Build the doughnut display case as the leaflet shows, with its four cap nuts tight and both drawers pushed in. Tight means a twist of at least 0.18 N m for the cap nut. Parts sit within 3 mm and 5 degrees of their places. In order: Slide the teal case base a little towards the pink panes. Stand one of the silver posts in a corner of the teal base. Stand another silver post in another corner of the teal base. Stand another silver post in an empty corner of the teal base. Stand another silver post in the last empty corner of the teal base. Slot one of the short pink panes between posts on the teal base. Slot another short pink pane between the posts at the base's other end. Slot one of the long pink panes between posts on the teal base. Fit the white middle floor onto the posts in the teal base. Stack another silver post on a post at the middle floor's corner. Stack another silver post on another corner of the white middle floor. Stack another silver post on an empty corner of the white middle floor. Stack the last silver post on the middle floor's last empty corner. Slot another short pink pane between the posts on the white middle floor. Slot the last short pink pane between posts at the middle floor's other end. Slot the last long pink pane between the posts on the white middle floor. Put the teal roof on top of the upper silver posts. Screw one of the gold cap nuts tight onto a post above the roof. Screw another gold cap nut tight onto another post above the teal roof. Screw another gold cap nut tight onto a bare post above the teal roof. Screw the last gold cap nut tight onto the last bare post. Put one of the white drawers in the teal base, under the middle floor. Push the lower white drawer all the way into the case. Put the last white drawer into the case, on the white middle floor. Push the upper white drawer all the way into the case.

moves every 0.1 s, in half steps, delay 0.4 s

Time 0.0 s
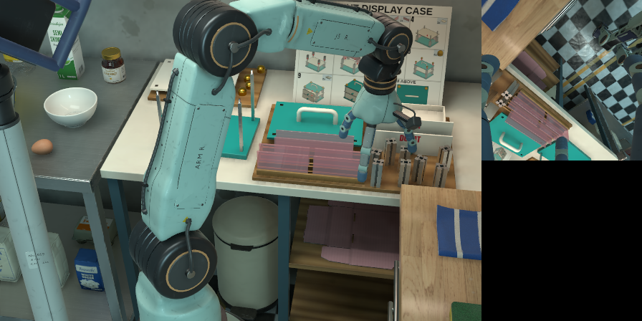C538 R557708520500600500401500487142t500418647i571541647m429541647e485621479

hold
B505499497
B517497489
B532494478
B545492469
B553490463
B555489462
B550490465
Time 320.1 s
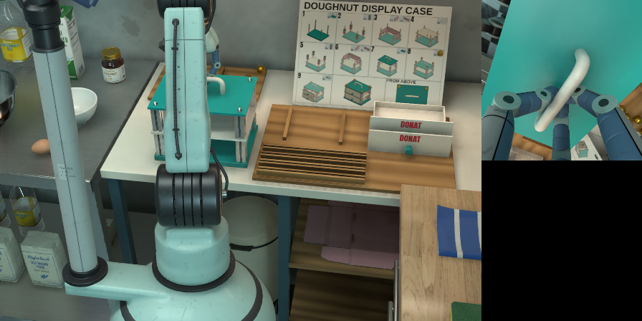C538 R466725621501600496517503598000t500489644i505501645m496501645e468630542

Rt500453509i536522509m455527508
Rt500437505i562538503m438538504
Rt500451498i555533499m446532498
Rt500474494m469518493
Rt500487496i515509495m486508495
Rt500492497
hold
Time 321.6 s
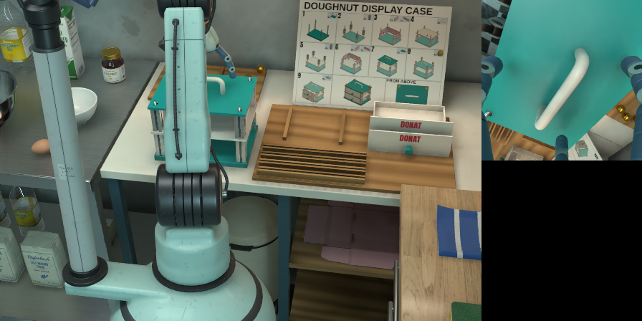C538 R466723621501600496517503598137t500424647i567539647m434538647e468629541

R518488507530512498500t500506500i489494500m511494500
R516490507530512498500t500507500i489494500m511494500
R516492507532512498500t500508500i489494500m510494500
R516492507530510498500t500508500i490494500m510494500
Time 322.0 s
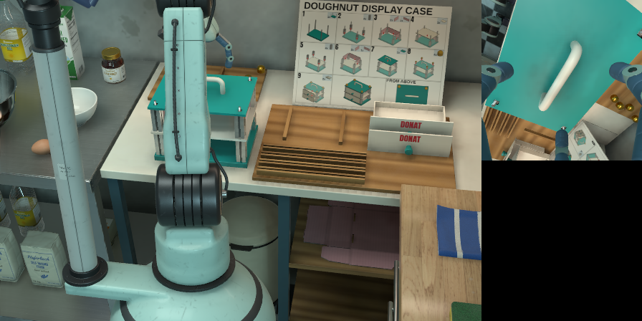C538 R468716622502600507521493598111t500435646i554531646m446531646e469625534

R514492507528510498500t500508500i490494500m510494500
R512494507522508499500t500509500i490494500m510494500
R508496505516506499500t500511500i490494500m510494500
R504498502510504499500t500512500i490494500m510494500
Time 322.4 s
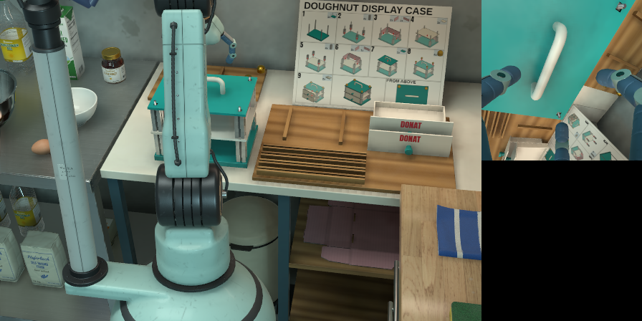C538 R472714624505596528529472591085t500444646i541524646m459524646e469621525

Rt500512500i496497500m504497500
R500500500502500498500t500512500i496497500m504497500
Rt500511500
R500500500500500500500t500506498i489494496m511494496
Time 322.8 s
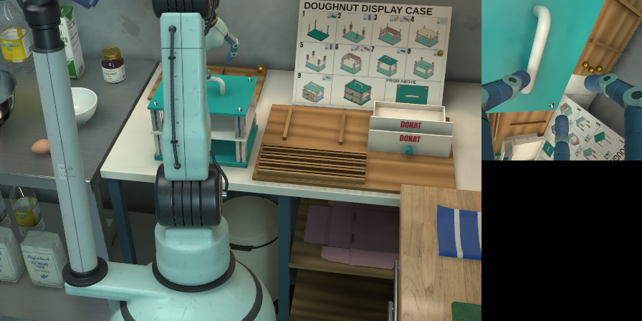C538 R474713626507591542534458584058t500456646i529517647m471517647e469619520

Rt500503500i498500500m501500500
Rt500508498i491495497m510495497 B504500500
Rt500501501i504502502m496502502 B515500500
B530500500
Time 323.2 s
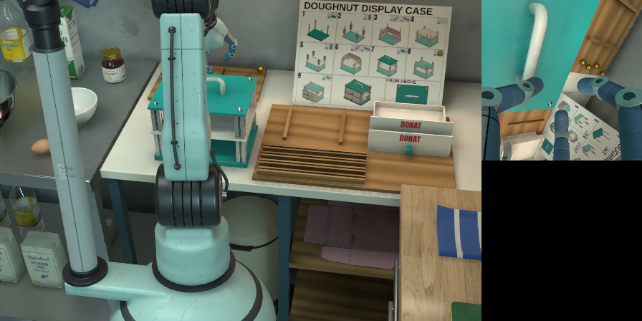C538 R474712626508590543534457584040t500471646i524514646m476514647e469619520

B540500500
B541500500
B531500500
hold
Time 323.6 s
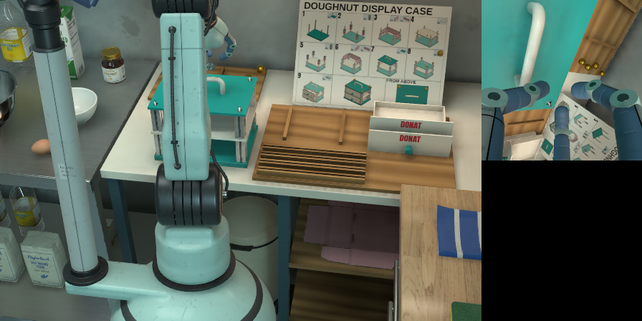C538 R475712628508590544534456583030t500475646i520511645m481511646e470619526

hold
hold
R502504506502502500500 B501500500
R508518524504504502500t500499500i501501500m499501500
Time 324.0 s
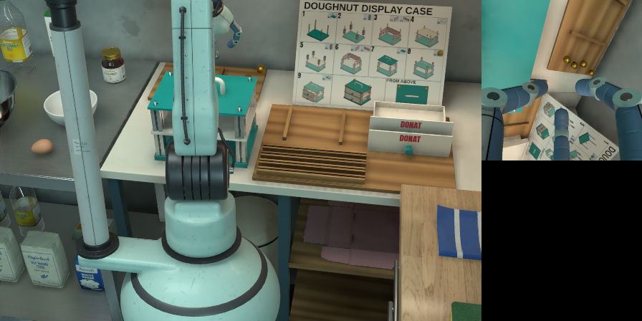C538 R478713646508590542534458584037t500473646i523513647m477513647e473619539

R512526535506508504500
R514526533508510505500t500498500i502501500m498501500
R512526533510510503500m499501500
R515530539510510503500t500498500m499501500
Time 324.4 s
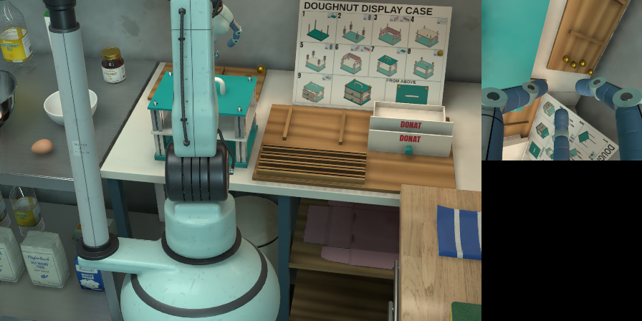C538 R478713645508589544535456583037t500473646i523513647m477513647e473620540

R515532543510510505500
R515532539510510505500i501501500m499501500
R512534531506510504500
R510538525504508502500
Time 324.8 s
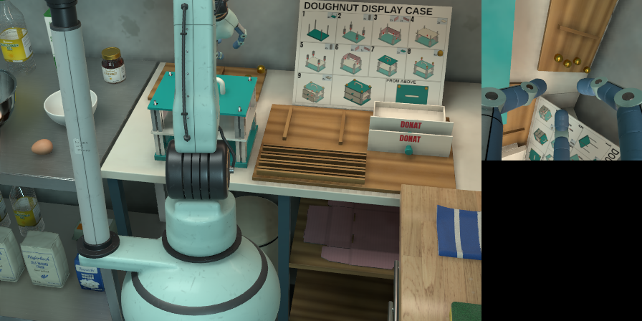C538 R481719653509587548542453577041t500471646i525514647m475514647e473623548

R509542521500504502500
R509546517494500502500
R509550515492500501500
R507552514494500500500
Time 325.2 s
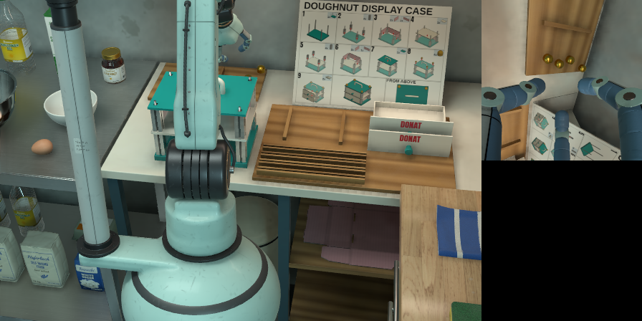C538 R484726661510585552549450572044t500470646i526515647m474515647e474627556

R507550514494500500500
R507548514492500501500
R507548514492500503500
R507548516490500503500
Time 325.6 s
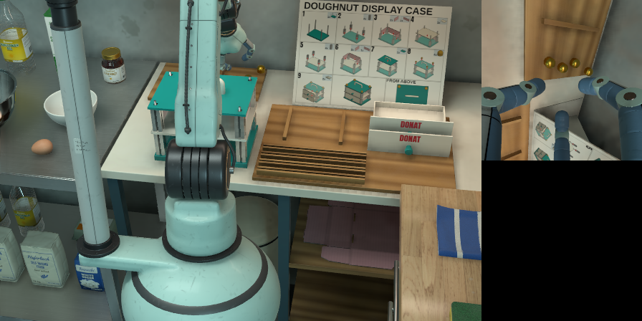C538 R485737665509587549550454573044t500470646i526515647m474515647e475633565

R509546519486500503500
R507546520482500503500
R507546522480500503500
R507544522480500503500
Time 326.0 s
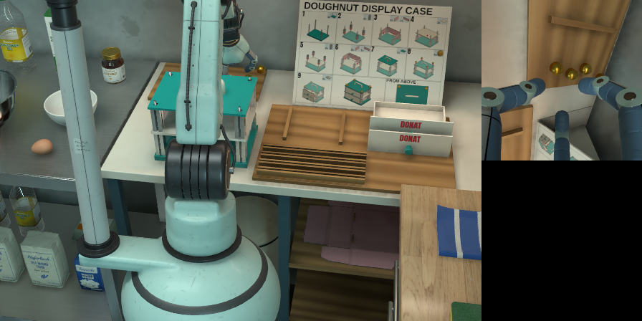C538 R487747668508590544551459575044t500470646i526515647m474515647e477639573

R507538518480500503500
R505530516478500503500
R505524514476500506500
R503520512476500506500
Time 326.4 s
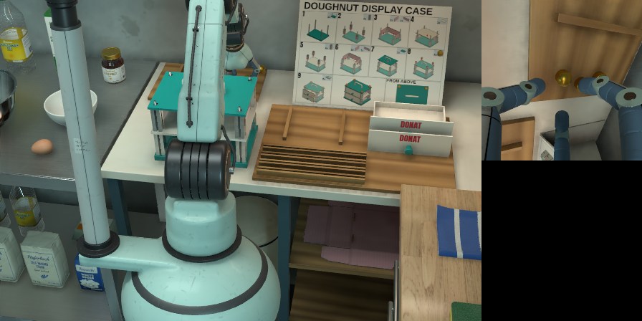C538 R489758672506595531552471580044t500470646i526515647m474515647e478650583

R501516508480500503500
R500514506482500503500
R500510504486500503500
R500506504490500503500
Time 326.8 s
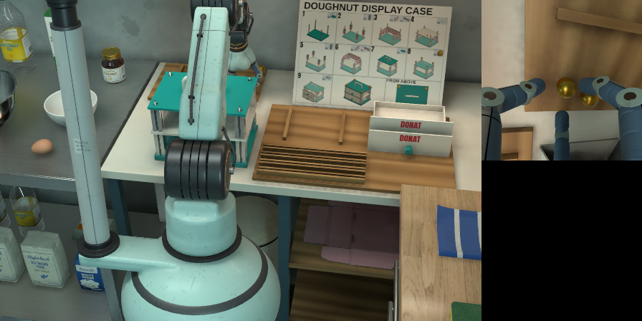C538 R490764675503599514552487584044t500470646i526515647m474515647e480662591

R500502502
R500502500498500500500
hold
hold
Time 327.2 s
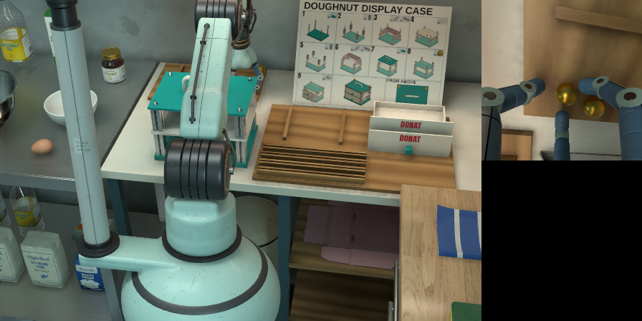C538 R490767676500600502553498585044t500470646i526515647m474515647e481671595

hold
hold
R500500502
hold
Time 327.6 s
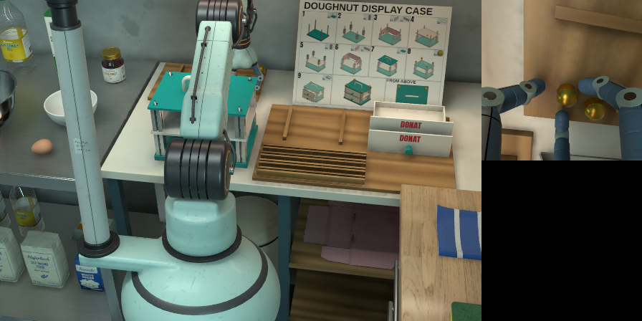C538 R490767676500600500553500585044t500470646i526515647m474515647e481672596

R500500502
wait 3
R500504502t500502500i496498499m503498499
R500508504t500506498i492495497m508495497
R500508504t500501500i498498499m502498499
R500504504t500505499i493496498m507496498
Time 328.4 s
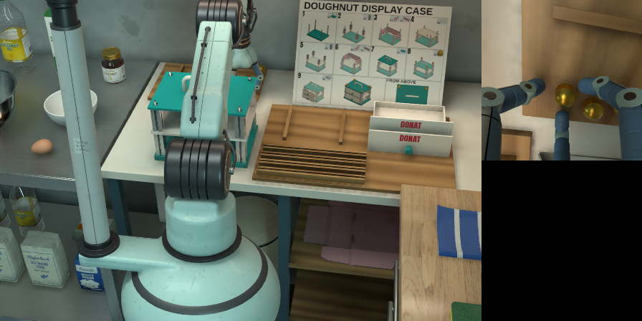C538 R490767676500600500553500585044t500470646i526515647m474515647e481672596

R500502502t500500501i500500501m500500501
Rt500505498i494497498m506496498
Rt500500501i500500501m500500501
Rt500504499i495497499m505497499
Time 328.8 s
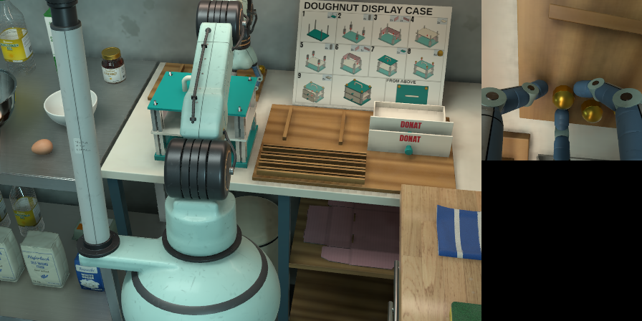C538 R490768677500600500553500585033t500474646i521512645m479512645e481674596

Rt500505499i494496498m506497498
Rt500510496i488493494m512493494
Rt500509496i489494494m511494494
Rt500510496i488494494m512494494
Ri489494495m511494495
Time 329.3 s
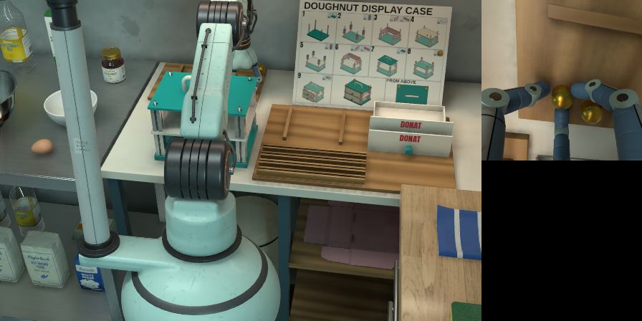C538 R490768677500600500553500585024t500478645i517509645m483510645e481674596

Rt500509497
hold
Rm511493494
hold
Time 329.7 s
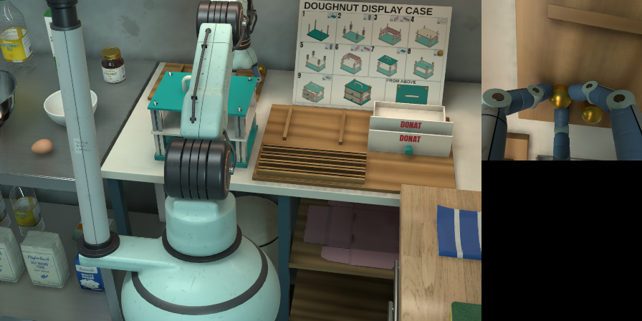C538 R490768677500600500553500585019t500481644i514509644m485509644e481674596

hold
R500492498506500498500
R498486496514498497500
R495478490522496497500
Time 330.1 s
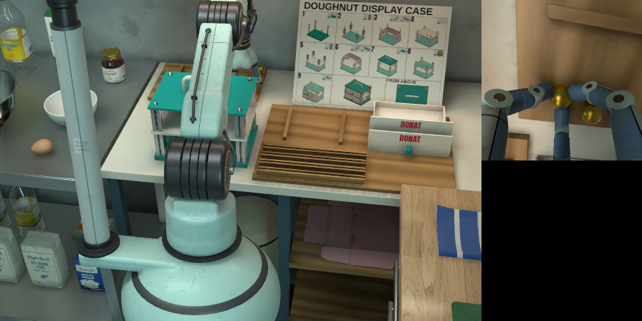C538 R490768677500600500553500585019t500481645i514509644m485508644e481674596

R495472486528494494500
R493466482530490492500
R491464481528488492500t500509496i490493495
R487462481523484490500
